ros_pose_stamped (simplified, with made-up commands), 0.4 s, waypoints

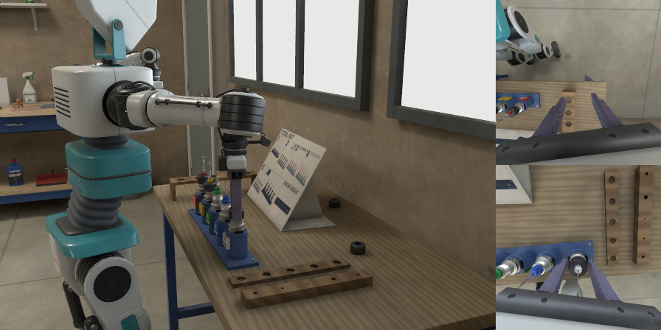R 302 -270 140, 0 0 -100, -46 -89 0, 54. L 350 410 295, 0 0 -100, 8 100 0, 64. Base. Camera -342 -1337 580, 52 82 -24, 84 -54 -1
right_pose: {position: {x: 0.3017, y: -0.2699, z: 0.1399}, orientation: {x: 0.971, y: -0.237, z: 0.000, w: 0.001}}
right_gripper: {position: 0.0539}
left_pose: {position: {x: 0.3495, y: 0.4098, z: 0.2948}, orientation: {x: 0.041, y: 0.999, z: 0.000, w: 0.000}}
left_gripper: {position: 0.0638}
base: {forward: 0.0000, left: 0.0000, turn_left: 0.000}

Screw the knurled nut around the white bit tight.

right_pose: {position: {x: 0.3016, y: -0.2697, z: 0.1397}, orientation: {x: 0.971, y: -0.238, z: 0.000, w: 0.001}}
right_gripper: {position: 0.0139}
left_pose: {position: {x: 0.3497, y: 0.4098, z: 0.2948}, orientation: {x: 0.041, y: 0.999, z: 0.000, w: 0.000}}
base: {forward: 0.0000, left: -0.0001, turn_left: 0.000}
